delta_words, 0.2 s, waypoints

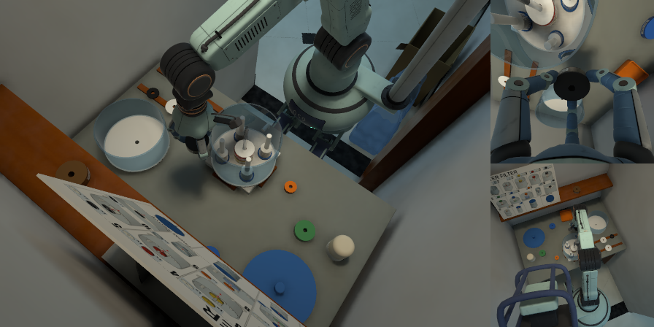R -74 729 390, 0 100 -1, -65 -1 -76, 48, tips 0 -32 146, 28 16 146, -28 16 146. Base. Camera 916, 5 91 42, 100 -6 0

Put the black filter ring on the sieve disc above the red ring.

R right 46 up 27 away 16 ccw 2 close 15t500515495i479490491m522488491 B500500500
